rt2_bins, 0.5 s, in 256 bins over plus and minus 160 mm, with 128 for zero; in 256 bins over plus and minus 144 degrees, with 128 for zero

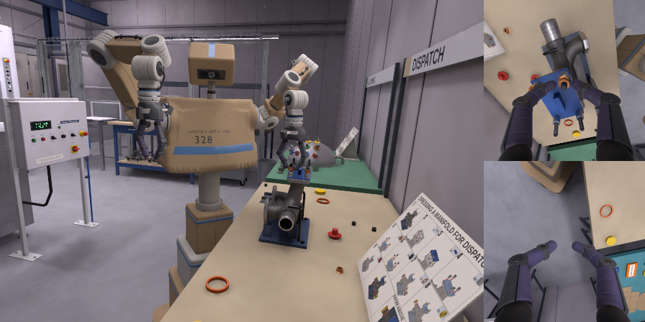R 375 -320 352, 0 0 -100, 86 51 0, 24, tips 0 -20 145, 0 20 146. L 385 171 283, 0 1 -100, -87 -50 -1, 24, tips 0 20 146, 0 -21 147. Base. Camera 1221 -461 523, -87 45 -22, 45 89 4

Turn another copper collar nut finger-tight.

0 128 128 128 128 128 128 207 128 128 128 128 128 128 128 128 128 128 128 183 205 128 128 128 128 128 128 128 128 128
